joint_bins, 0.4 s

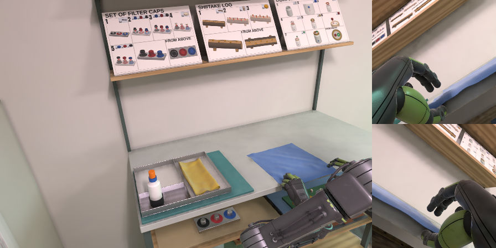R joints -8 37 -50 119 -88 -55 102, 404 -131 9, 88 5 -47, 47 3 88, 31, tips 15 24 124, 24 70 125, 6 70 125, -10 40 66, -21 39 59. L joints 27 47 -90 118 -76 -75 109, 406 108 9, 87 -16 -47, -47 9 -88, 31, tips 15 -24 124, 23 -70 125, 6 -70 125, -10 -40 66, -21 -39 59. Torso joints 409. Base. Camera -248 731 699, 88 -26 -41, -32 -94 -9

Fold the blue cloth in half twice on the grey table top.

131 127 130 128 132 130 126 83 128 128 128 128 128 128 128 128 128 128 128 128 128 128 128 130 127 130 127 131 131 128 82 128 128 128 128 128 128 128 128 128 128 128 128 128 128 128 128 128 128 128
